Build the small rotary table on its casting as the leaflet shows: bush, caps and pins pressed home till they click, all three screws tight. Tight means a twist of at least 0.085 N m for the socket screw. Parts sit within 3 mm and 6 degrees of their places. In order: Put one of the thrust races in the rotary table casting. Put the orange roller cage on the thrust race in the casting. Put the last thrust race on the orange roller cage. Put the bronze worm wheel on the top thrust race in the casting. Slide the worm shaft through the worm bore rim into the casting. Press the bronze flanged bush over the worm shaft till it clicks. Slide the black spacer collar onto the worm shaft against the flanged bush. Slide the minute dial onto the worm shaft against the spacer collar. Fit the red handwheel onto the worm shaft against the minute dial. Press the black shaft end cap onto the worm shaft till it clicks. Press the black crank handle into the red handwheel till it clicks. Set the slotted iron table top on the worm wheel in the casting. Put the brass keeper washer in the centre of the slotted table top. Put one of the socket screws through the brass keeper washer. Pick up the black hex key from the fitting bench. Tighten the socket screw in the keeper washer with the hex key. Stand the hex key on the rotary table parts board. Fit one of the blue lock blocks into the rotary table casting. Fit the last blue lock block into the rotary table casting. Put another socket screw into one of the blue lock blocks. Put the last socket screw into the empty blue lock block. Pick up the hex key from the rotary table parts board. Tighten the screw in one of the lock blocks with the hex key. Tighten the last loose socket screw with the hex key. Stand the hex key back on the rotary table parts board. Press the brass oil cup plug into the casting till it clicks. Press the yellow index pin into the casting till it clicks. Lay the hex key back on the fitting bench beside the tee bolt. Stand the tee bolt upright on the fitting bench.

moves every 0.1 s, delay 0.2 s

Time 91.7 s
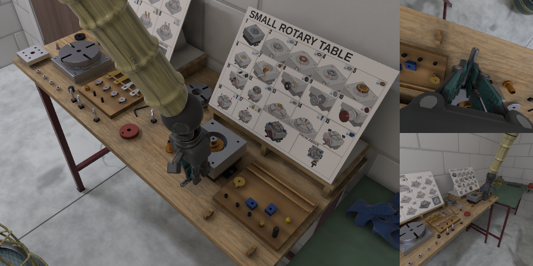C546 R498678393513598513429500571011e432517371

hold
R500500501
hold
hold
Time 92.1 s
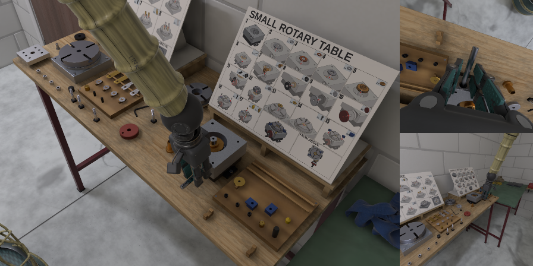C546 R498678392513598513429500571027e432516370

hold
hold
hold
hold
hold
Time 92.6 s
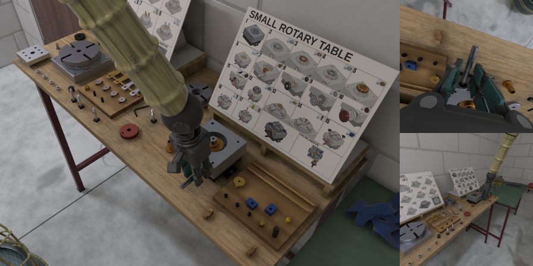C546 R498678393513598513429500571027e432517371

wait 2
R497500498
R495500496
R493501494
R491501492
R489502490
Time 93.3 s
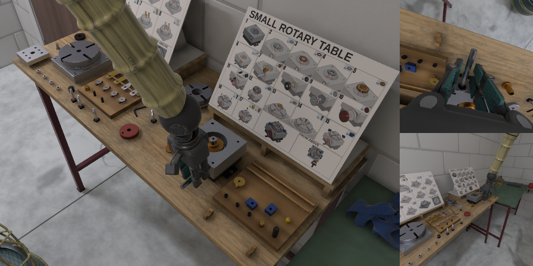C546 R496678392513598513429500571027e432516370

R489502490
R492502493
R495501495
hold
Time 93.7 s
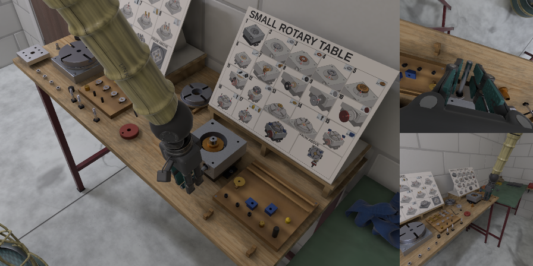C546 R492679387513598513429500571027e431515366

hold
R500499499
hold
R499500500
R499500501
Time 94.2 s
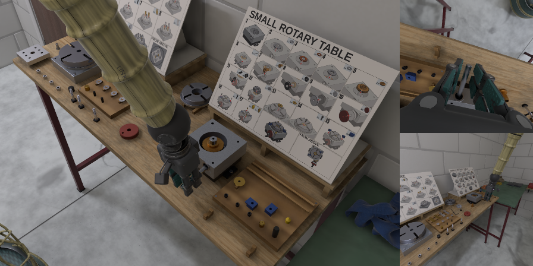C546 R491679386513598513429500571027e431515365

hold
hold
hold
R500499500500500500474
hold
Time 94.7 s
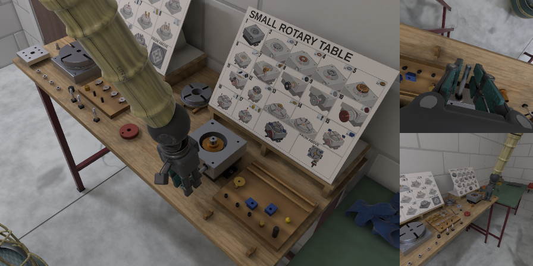C546 R491679386513598513429500571027e431515365

hold
hold
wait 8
R499499501499500501500
R499497501
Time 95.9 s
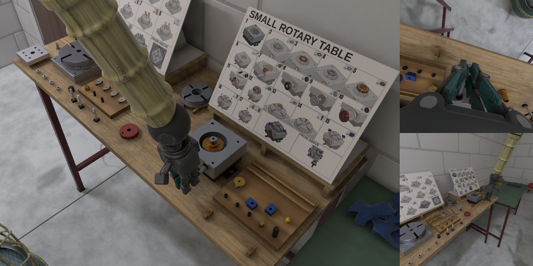C546 R491679386513598513429500571012e431515365

R499496501498500502500
R500496501498500502500
R501496502498500501500
R502497501499500501500
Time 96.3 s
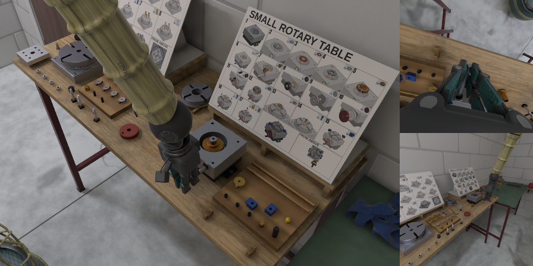C546 R491678387510599511429500571012e430515368

R502498503
R502498504
R502498503
R502498502501500499500
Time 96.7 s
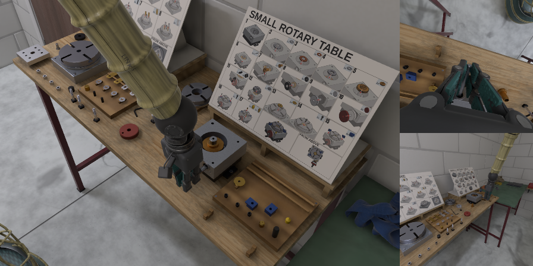C546 R492678387508599508429500571012e430515372

hold
R500499501
hold
hold
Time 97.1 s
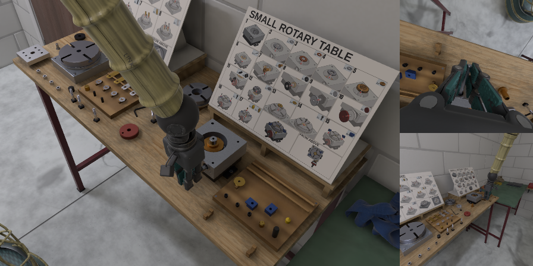C546 R493677388508599509429500571012e430515372

hold
hold
hold
hold
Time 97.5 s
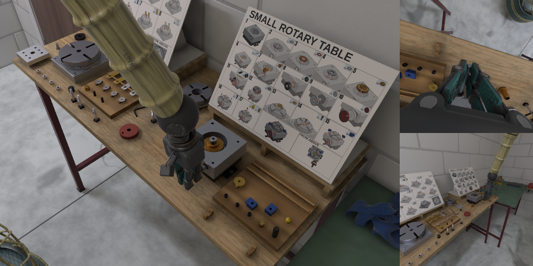C546 R493677388508599509429500571012e430515372

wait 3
R501499501
R502499502
R502498502
R501498502
R501499502
